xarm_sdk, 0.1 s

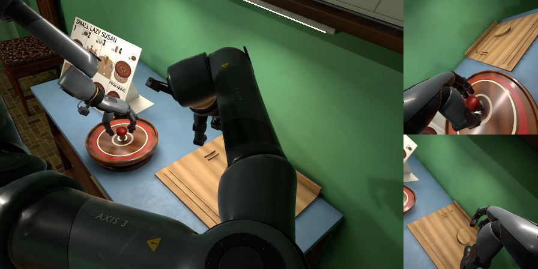R 479 -116 315, 0 0 -100, 94 34 0, 27, tips 17 17 108, 27 76 109, 6 44 75, -13 40 67. L 411 261 97, 0 0 -100, -98 21 0, 46, tips 17 -16 123, 26 -78 125, 6 -78 125, -13 -40 66. Base. Camera 126 -526 776, 47 59 -65, 80 -60 4
right.set_servo_cartesian([479.1, -115.7, 314.9, -179.9, -0.2, 109.8])
right.set_gripper_position(238)
right.move_thumb(17.0, 16.6, 107.9)
right.move_index(26.7, 76.3, 109.5)
right.move_middle(5.6, 43.6, 74.6)
right.move_ring(-13.1, 39.9, 67.0)
left.set_servo_cartesian([411.4, 260.6, 96.6, 179.9, 0.1, -102.3])
left.set_gripper_position(406)
left.move_thumb(16.8, -15.8, 123.1)
left.move_index(26.4, -77.9, 124.5)
left.move_middle(5.6, -78.4, 124.5)
left.move_ring(-13.1, -40.4, 65.6)
base.move(0.0, 0.0, 0.0)

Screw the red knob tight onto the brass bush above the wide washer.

right.set_servo_cartesian([479.2, -116.0, 314.8, -179.9, -0.2, 109.8])
right.set_gripper_position(240)
right.move_thumb(17.2, 15.8, 107.9)
right.move_index(27.0, 76.9, 109.5)
right.move_middle(5.6, 43.6, 74.0)
right.move_ring(-13.3, 39.9, 66.2)
left.set_servo_cartesian([411.7, 259.5, 96.7, 179.9, 0.1, -83.3])
left.set_gripper_position(407)
left.move_thumb(16.9, -15.7, 123.2)
left.move_index(26.6, -78.1, 124.5)
left.move_middle(5.6, -78.2, 124.5)
left.move_ring(-13.2, -40.8, 65.8)
